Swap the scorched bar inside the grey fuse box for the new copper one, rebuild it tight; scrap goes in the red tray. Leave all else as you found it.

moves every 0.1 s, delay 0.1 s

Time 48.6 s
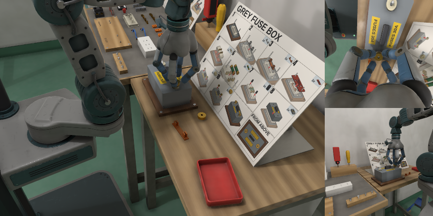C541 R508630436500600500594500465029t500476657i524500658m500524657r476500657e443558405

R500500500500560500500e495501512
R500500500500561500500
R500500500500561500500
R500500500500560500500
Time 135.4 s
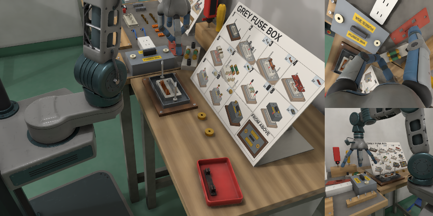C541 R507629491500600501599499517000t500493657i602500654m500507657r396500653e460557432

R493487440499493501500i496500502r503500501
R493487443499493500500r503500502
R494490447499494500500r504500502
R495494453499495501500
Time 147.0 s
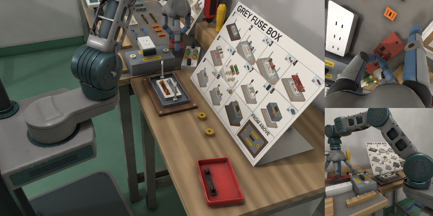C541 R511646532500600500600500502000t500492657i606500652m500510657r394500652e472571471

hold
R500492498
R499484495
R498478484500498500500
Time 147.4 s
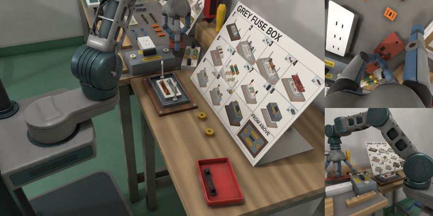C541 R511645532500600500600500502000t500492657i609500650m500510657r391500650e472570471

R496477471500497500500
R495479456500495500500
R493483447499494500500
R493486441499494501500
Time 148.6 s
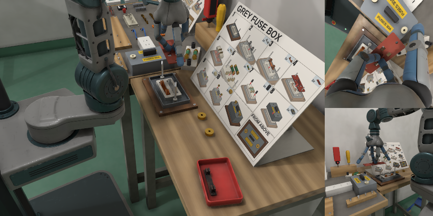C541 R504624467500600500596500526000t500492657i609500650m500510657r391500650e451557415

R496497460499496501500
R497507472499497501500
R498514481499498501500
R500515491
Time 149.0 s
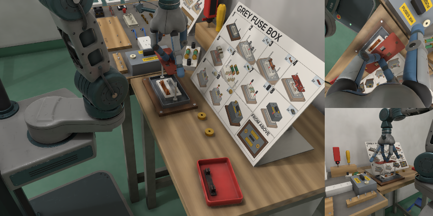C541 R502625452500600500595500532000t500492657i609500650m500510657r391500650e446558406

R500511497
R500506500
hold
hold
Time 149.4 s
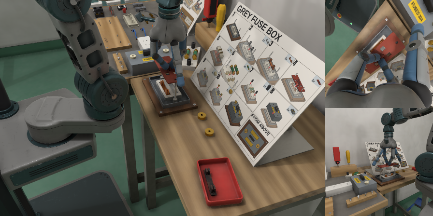C541 R502629451500600499595501532000t500492657i609500650m500510657r391500650e446558406

hold
R500500500
R501501500
R501502500
R501504500
R500505500
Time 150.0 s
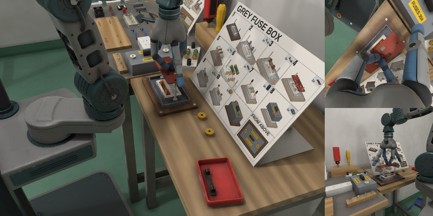C541 R502629451500600499595500532000t500492657i609500650m500510657r391500650e446558406

R500506500
R500506500
R500506500
R500505500
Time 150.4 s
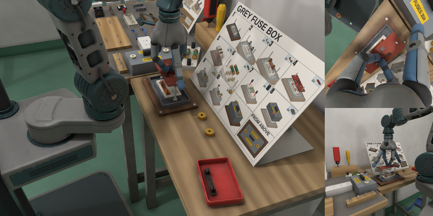C541 R502632451500600499595501532000t500492657i609500650m500510657r391500650e446557407

R500505499
R500506500
R500506500
R500505500
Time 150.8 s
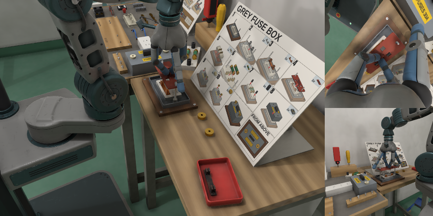C541 R502634451500600499595501532000t500492657i609500650m500510657r391500650e447557407

R500505500
R501505500
R500506500
R500506500
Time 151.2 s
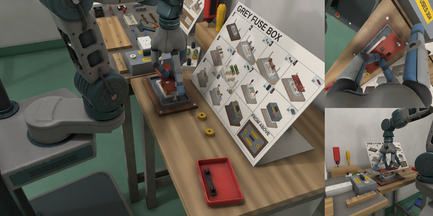C541 R503637451500600499595501532000t500492657i609500650m500510657r391500650e447557407

R500505500
R500505500
R500505500
R500506500
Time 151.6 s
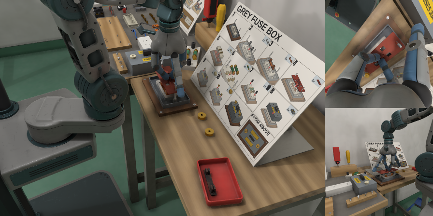C541 R503639451500600499595500532000t500492657i609500650m500510657r391500650e447557407

R500506500t500507496m500486492
R500506500
R500505500
R500505500
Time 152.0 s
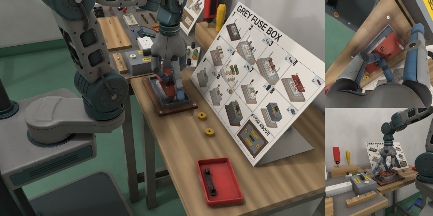C541 R503642451500600499595501532000t500492657i609500650m500510657r391500650e448557408

R500505500
R500505500
R500506500
R500506500
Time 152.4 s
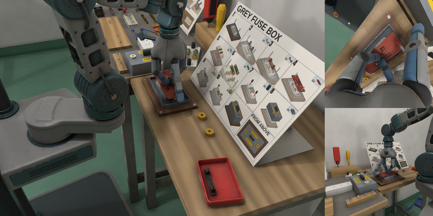C541 R503644451500600499595500532000t500492657i609500650m500510657r391500650e449557409

R500507500
R500498500t500505498
R500494500
hold
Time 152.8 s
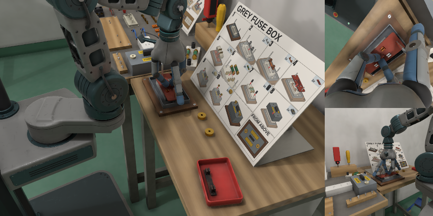C541 R503644451500600499595500532000t500492657i609500650m500510657r391500650e449557409

hold
Rt500507496
hold
hold
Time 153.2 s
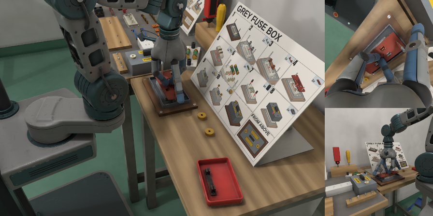C541 R503644451500600499595500532000t500492658i609500650m500510657r391500650e449557409

R499500499
hold
R499499500
R500500500
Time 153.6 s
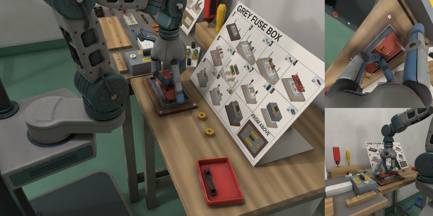C541 R502644451500600499595500532000t500492657i609500650m500510657r391500650e448557408

R500502500
R500504500
R500505500
R500505500
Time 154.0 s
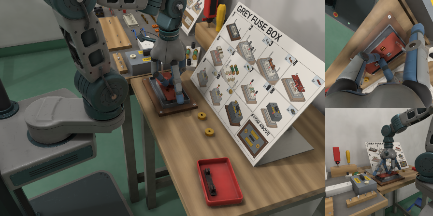C541 R502645451500600499595500532000t500492657i609500650m500510657r391500650e449557409

R500504500
R500503500
hold
R500502499
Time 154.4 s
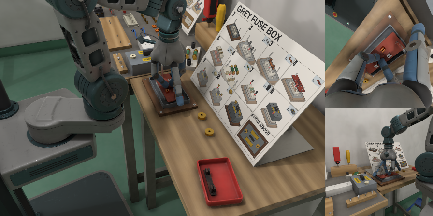C541 R502646451500600500595500532000t500492657i610500650m500510657r391500650e449557409

hold
R500500500
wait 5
Rt500506497i501500500m500488493r499500499
R500499500t500503499i499500500m500495497r500500499
Rt500499500i499500500m500501500r501500500
Rt500497500i499500500m500503500r501500500
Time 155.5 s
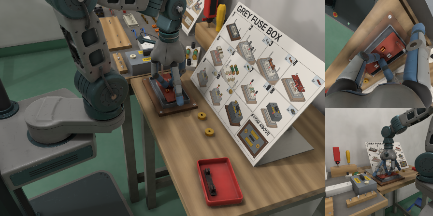C541 R502646451500600499595501532000t500491658i610500650m500510657r391500650e449557409

Rt500495500i500500501m500504500r502500502
Rt500490500i506500496m500508500r497500498
Rt500492500i509500493m500506500r490500493
Ri509500493r487500490
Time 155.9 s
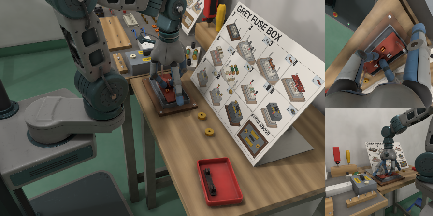C541 R502646451500600499595500532016t500483658i613500647m500517657r389500649e449557409

Ri510500492
R500499500i506500495
Ri505500495r496500496
Rr497500497
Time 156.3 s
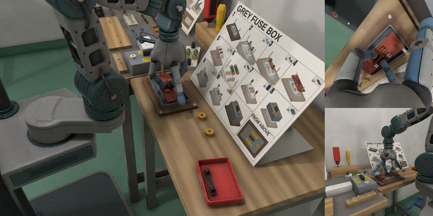C541 R502646451500600499595500532018t500481658i622500640m500518657r379500641e449557409

hold
hold
R500492499t500490500i501500499m500511500r499500499
R500483499t500478500m500523500
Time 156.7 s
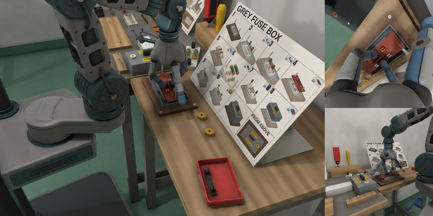C541 R502645451500600499595500532021t500479658i623500639m500520657r376500638e449557408

R500472500t500477500m500524500
R501466502500501500500
R504466509500503500500
R507471519500505500500
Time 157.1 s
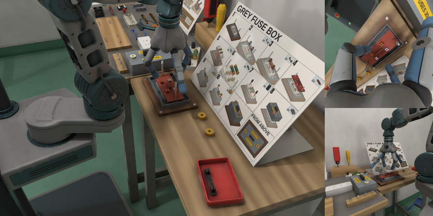C541 R503632452500600500595500530067t500457658i624500638m500543658r376500638e446557408

R514482533500508500500t500499500
R519491544500512500500
R522499552500514500500
R523504555500515500500
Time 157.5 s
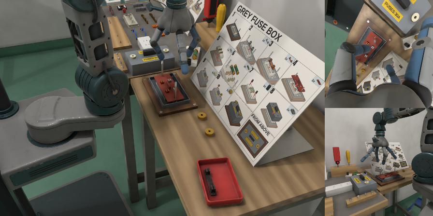C541 R509626466500600500598500518069t500456658i624500638m500544657r376500638e453556416

R524505557500515500500
R524506557500515500500
R522506554501515499500
R519508548501513498500
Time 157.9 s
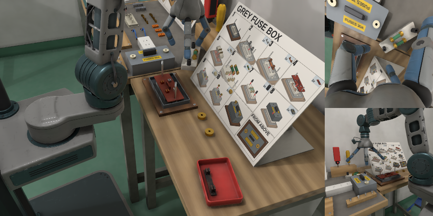C541 R519628489499600499600501496069t500456658i624500638m500544657r376500638e466558437

R516513539501510499500
R513519530501508499500
R508523517501505499500
R503524508
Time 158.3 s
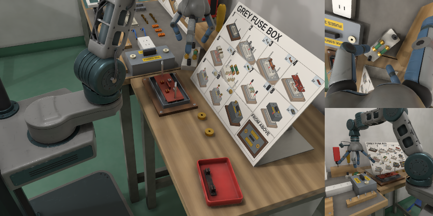C541 R525636505500600499598500481069t500456658i624500638m500544657r376500638e475564454

R501519502
R500513500
R500506500
R500502500500500500500
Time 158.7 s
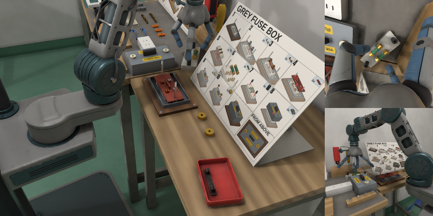C541 R525642505500600500598500481069t500456658i624500638m500544657r376500638e475565454

hold
hold
hold
R500508500
R500517500
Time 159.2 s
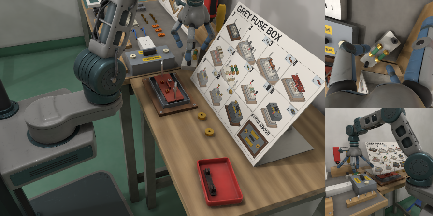C541 R525642505500600500598500481069t500456658i624500638m500544657r376500638e475565454

R500523500
R500523500
R500519500
R500513500
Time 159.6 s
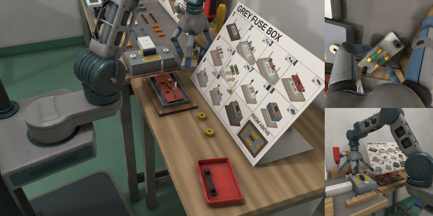C541 R525651505500600500598500481069t500456658i624500638m500544657r376500638e477566456

R499507500
hold
R500500500
hold
